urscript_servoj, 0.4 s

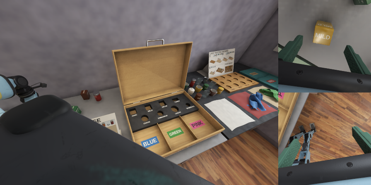R joints -14 127 26 94 124 -87 19, 409 -434 1237, 0 0 -100, 0 -100 0, 110. L joints 84 103 -103 66 106 -67 -60, 160 789 944, 2 -1 -100, -31 -95 1, 88. Torso joints 517. Base. Head 26 43. Camera 87 36 1446, 66 32 -68, 43 -90 0
servoj([-0.2528, 2.2214, 0.4557, 1.6371, 2.1656, -1.5196, 0.3238]) # right
rq_move(0) # right
servoj([1.4637, 1.8031, -1.7972, 1.1479, 1.8539, -1.1692, -1.0434]) # left
rq_move(51) # left
set_torso([0.517])
set_base([0.000, 0.000, 0.0000])
set_head([0.4494, 0.7514])

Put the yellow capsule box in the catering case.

servoj([-0.2549, 2.2229, 0.4565, 1.6359, 2.1663, -1.5191, 0.3238]) # right
servoj([1.4521, 1.7835, -1.8162, 1.1250, 1.8513, -1.1544, -1.0433]) # left
set_base([0.000, 0.000, -0.0003])
set_head([0.4480, 0.7520])
